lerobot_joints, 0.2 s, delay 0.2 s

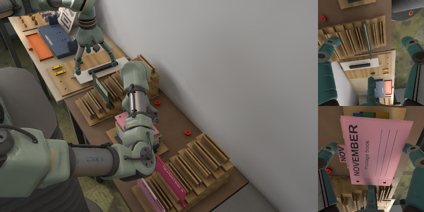R joints 46 6 -57 89 95 -138 -39, 468 -2 103, 0 0 -100, -88 47 0, 134, tips 0 -78 145, 64 38 145, -62 36 147. L joints 66 47 -63 120 130 -134 137, 427 228 254, 0 0 -100, -94 -33 0, 138, tips 0 77 147, 67 -38 147, -67 -38 147. Torso joints 481. Base. Camera 137 -542 870, 43 53 -73, 81 -58 5
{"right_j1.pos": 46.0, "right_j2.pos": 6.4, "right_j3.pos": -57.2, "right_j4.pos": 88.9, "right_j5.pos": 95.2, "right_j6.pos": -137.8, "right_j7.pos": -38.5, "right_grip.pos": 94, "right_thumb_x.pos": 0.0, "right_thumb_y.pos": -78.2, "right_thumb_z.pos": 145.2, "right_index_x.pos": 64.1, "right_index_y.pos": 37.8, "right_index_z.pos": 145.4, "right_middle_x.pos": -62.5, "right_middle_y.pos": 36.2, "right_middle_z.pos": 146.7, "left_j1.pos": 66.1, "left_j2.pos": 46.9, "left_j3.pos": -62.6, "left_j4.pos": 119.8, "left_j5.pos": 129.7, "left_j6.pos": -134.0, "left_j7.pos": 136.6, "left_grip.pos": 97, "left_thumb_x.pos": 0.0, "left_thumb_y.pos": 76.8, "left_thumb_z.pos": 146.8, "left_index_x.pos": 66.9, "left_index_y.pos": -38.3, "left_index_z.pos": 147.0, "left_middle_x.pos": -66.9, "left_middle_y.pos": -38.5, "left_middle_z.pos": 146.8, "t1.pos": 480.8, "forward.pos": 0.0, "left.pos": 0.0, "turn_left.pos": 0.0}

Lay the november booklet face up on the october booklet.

{"right_j1.pos": 43.8, "right_j2.pos": 5.9, "right_j3.pos": -56.3, "right_j4.pos": 87.1, "right_j5.pos": 90.3, "right_j6.pos": -135.0, "right_j7.pos": -42.8, "right_grip.pos": 84, "right_thumb_x.pos": 0.0, "right_thumb_y.pos": -69.0, "right_thumb_z.pos": 147.3, "right_index_x.pos": 54.5, "right_index_y.pos": 30.1, "right_index_z.pos": 147.5, "right_middle_x.pos": -55.2, "right_middle_y.pos": 31.5, "right_middle_z.pos": 148.4, "left_j1.pos": 66.1, "left_j2.pos": 46.9, "left_j3.pos": -62.6, "left_j4.pos": 119.8, "left_j5.pos": 129.7, "left_j6.pos": -134.0, "left_j7.pos": 136.6, "left_grip.pos": 97, "left_thumb_x.pos": 0.0, "left_thumb_y.pos": 77.1, "left_thumb_z.pos": 147.5, "left_index_x.pos": 66.8, "left_index_y.pos": -38.2, "left_index_z.pos": 147.1, "left_middle_x.pos": -66.8, "left_middle_y.pos": -38.3, "left_middle_z.pos": 146.9, "t1.pos": 480.8, "forward.pos": 0.2, "left.pos": -0.1, "turn_left.pos": 0.0}
